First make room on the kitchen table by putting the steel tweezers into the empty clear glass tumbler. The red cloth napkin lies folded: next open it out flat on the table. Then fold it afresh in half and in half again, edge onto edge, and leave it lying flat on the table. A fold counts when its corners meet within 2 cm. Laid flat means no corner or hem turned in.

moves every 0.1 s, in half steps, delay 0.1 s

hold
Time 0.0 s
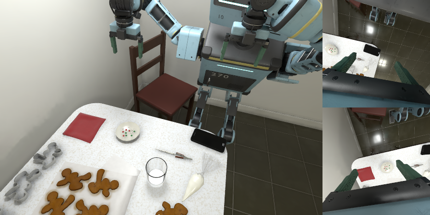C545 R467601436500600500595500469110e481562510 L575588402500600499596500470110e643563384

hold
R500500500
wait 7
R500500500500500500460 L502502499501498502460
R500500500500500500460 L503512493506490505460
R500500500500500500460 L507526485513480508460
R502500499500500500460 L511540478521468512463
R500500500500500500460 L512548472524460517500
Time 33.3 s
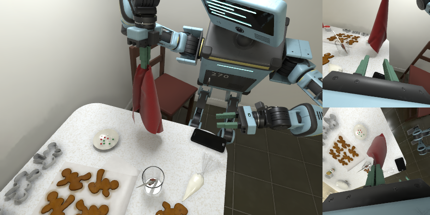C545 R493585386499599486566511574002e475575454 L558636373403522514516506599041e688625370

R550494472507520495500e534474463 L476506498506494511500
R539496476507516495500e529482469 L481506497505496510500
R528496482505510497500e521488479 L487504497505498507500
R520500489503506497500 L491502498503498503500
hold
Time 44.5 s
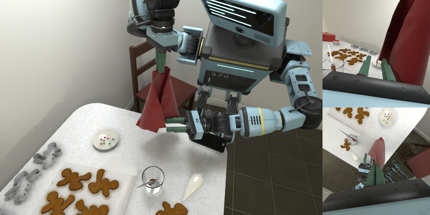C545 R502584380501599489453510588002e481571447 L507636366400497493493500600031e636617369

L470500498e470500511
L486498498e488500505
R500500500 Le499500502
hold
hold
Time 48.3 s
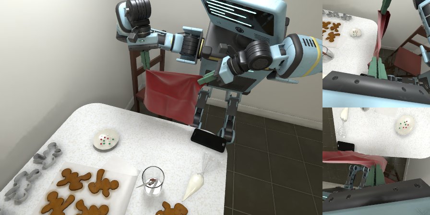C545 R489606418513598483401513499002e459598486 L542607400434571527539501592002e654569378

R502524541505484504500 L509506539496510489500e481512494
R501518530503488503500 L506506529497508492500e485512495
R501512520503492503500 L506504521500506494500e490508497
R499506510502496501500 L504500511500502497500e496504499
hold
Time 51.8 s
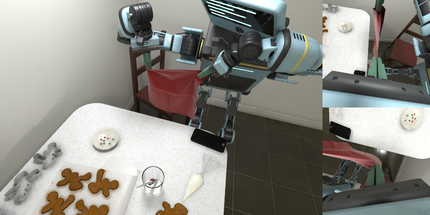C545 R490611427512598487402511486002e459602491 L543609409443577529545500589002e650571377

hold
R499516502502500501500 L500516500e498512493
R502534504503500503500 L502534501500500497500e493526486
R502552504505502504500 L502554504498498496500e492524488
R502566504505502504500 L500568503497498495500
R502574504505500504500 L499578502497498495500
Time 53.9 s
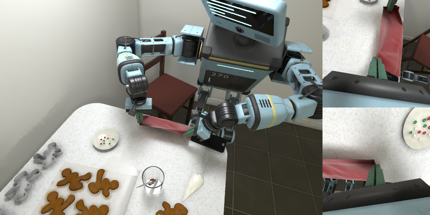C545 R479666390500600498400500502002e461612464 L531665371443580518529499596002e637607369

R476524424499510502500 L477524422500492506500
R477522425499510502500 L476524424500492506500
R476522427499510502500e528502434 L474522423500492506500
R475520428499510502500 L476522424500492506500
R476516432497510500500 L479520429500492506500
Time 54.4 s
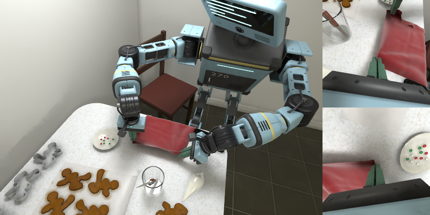C545 R472673370499600499401499511002e468614445 L524671350438577515523500597002e627619372

R480516441496508502500 L481516439500494506500
R484512454497506503500 L485512453499496504500
R488508471 L491508468500496503500
R493504486 L497504482
hold
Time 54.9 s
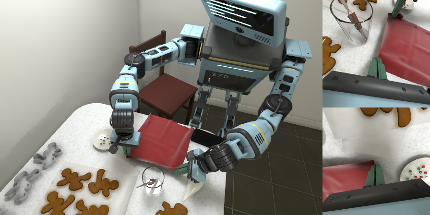C545 R469676358499600497401499516002e475616435 L520675337434574513519500598002e614624381

R497498500500502500500
hold
R499500502
R497500500
R491500492499500502500 L497500500
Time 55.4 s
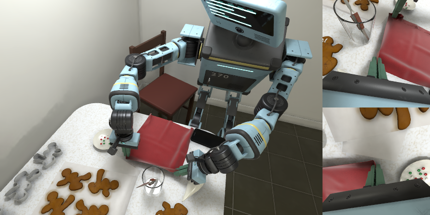C545 R468676357499600497401499516002e475616435 L520675337434574513519500598002e613624381

R486500483496500502500 L494500500
R483500480495502503500 L494500500
R484498481495502503500 L497500500
R491498489
L501500498
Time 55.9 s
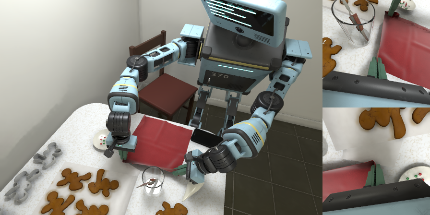C545 R466676353498600494401499517002e477617432 L519675337434574513519500598002e610624383

R497500500500500500500
hold
L501500498
hold
R497500503500500500540
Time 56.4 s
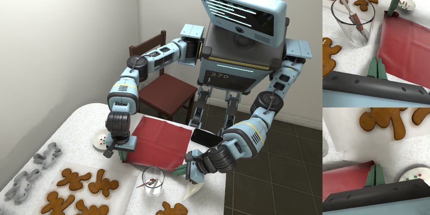C545 R466676352498600493401499516002e477617432 L519675337434574513519500598002e610624383

R497500503500500500540
R497500500499502502540
R501500498500500500528
R502500501502500501500
hold
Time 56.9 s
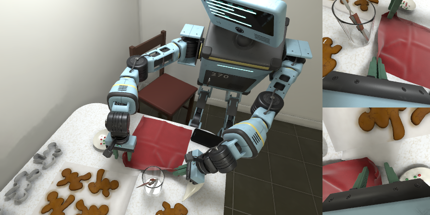C545 R465676353497600493401499517046e477617432 L519675337434574513519500598002e610624383

R500500500500500500500
hold
hold
R497506500501506498500
R492512501501514498500
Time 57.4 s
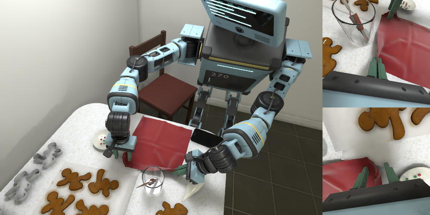C545 R465677353498600494402499518046e478617432 L519675337434574513519500598002e610624383

R477510502498518499500
R466502503496518499500
R459500502494518500500
R460500500494518500500
R460500500494518500500e500494500
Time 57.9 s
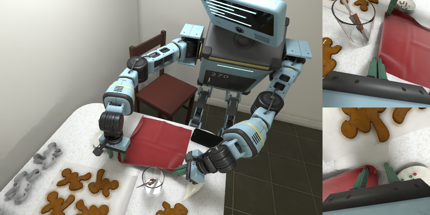C545 R457678353497600491406501535046e477618432 L519675337434574513519500598002e610624383

R459500502494518500500
R459498502494518500500
R461500503494518500500
R462498501494516500500
R465498501494516500500
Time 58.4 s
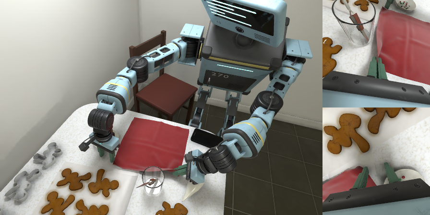C545 R446678354496599487413503550046e478618432 L519675337434574513519500598002e610624383

R479500500
R492500501
R500500500500500500500
hold
R500500500500500500490 L500500500500500500534
hold
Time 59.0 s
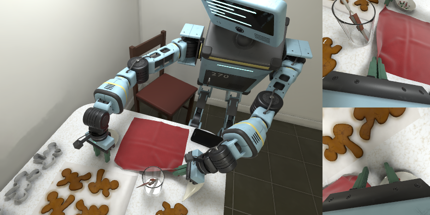C545 R443678354495599485415504553039e478618431 L519675337434574513519500598006e610624383

hold
hold
hold
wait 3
R500496500500502500500 L501496498
R505474507503512497500 L510478495
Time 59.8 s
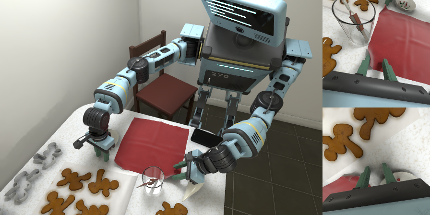C545 R443678354495599485416504554036e478618431 L519675337434574513519500598036e610624383

R511450515504524495500 L521458494
R523444525505542494500 L527454505498500496500
R532456536507558492500 L523462525498502487500
R539480544507566492500e469478545 L514480541496504483500
R542498547505568491500 L507498553496504480500
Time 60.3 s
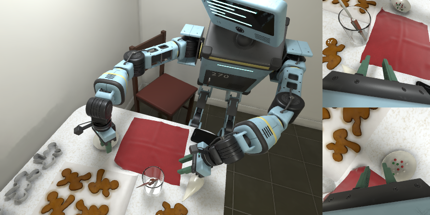C545 R449666361496600492446504584036e472612440 L524666341440579512520501598036e624616374

R545506549504568493500 L506506558495504478500
R543506548505568494500 L504504559495504478500
R545506546505568494500 L503502558495506478500
R543506545504566493500 L504504556496506480500e481466510
R536506538504556493500e487496531 L504504548496504483500
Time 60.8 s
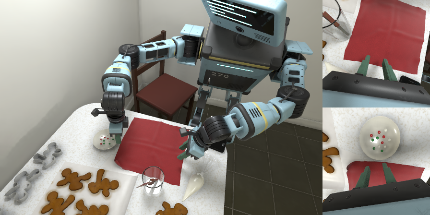C545 R461668374498600498506502600036e465612452 L526667357458590510524500597036e622607375

R526504528504542495500 L503502534498502487500
R515502513503522497500 L501500520499502492500
R506502505501508498500
L500500500500500500500
hold
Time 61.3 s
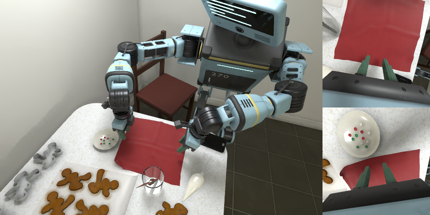C545 R465668378500600500526501596036e464611455 L526667362464593509525500597036e620604376

hold
R505502478502482501473
R508502457502462504500
R512502439500448506500
R513502432499442507500
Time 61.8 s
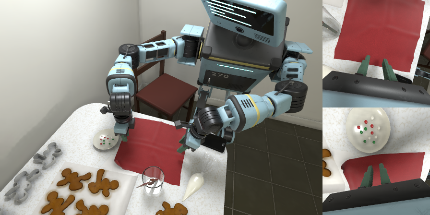C545 R466668370498600500502500600007e468612447 L526667362464593510525500597036e620604376

R513508430499442510500
R509516431499444510500
R501528440498448509500
R495538451496456507500
R483532462496472507500e525510471
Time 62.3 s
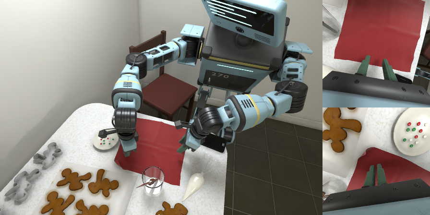C545 R468674353491600496454499589007e478615432 L526667362464593509525500597036e620604376

R475520471496486505500
R470510477
R469508481
R470504482
R472500484
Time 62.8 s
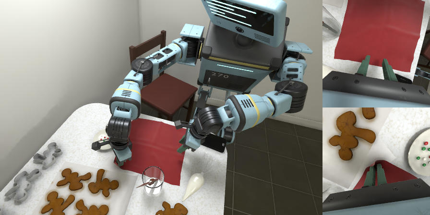C545 R461678347490599494449500586007e485617425 L526667362464593509525500597036e620604376

R473500482
R476500485
R487500491
hold
R497500500
